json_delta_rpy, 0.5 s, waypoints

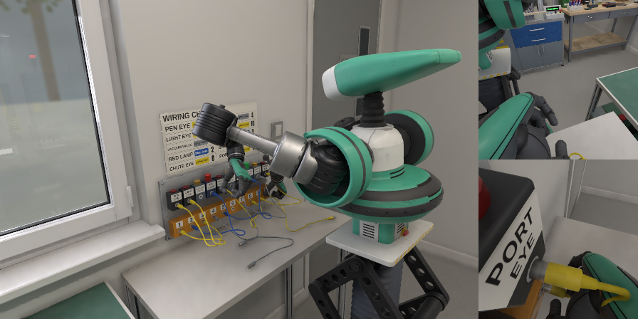R 593 -165 86, 46 31 -83, -2 -93 -36, 11, tips 18 28 106, 17 65 108, 6 43 74, -10 40 66, -21 39 60. L 373 251 279, 7 53 -84, 100 1 9, 13, tips 18 -27 106, 17 -67 107, 7 -43 74, -10 -40 66, -21 -39 59. Base. Camera -371 810 666, 74 -61 -27, -65 -76 -5

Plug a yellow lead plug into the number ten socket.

{"right": {"position": {"x": -4.4, "y": 0.1, "z": 3.2}, "rotation": {"roll": -0.1, "pitch": 0.7, "yaw": 0.5}, "grip": 0.10, "thumb": {"thumb_x": -0.5, "thumb_y": 1.3, "thumb_z": 0.9}, "index": {"index_x": -0.1, "index_y": -0.1, "index_z": -0.1}, "middle": {"middle_x": 0.0, "middle_y": 0.2, "middle_z": 0.3}, "ring": {"ring_x": 0.0, "ring_y": 0.0, "ring_z": 0.1}, "little": {"little_x": 0.2, "little_y": 0.0, "little_z": 0.1}}, "left": {"position": {"x": 0.2, "y": 0.0, "z": -0.1}, "thumb": {"thumb_x": 0.0, "thumb_y": 0.2, "thumb_z": 0.0}, "index": {"index_x": -0.2, "index_y": 0.4, "index_z": 0.7}, "middle": {"middle_x": 0.0, "middle_y": -0.5, "middle_z": -0.5}, "ring": {"ring_x": 0.0, "ring_y": 0.0, "ring_z": 0.1}, "little": {"little_x": -0.6, "little_y": -0.7, "little_z": -0.8}}}
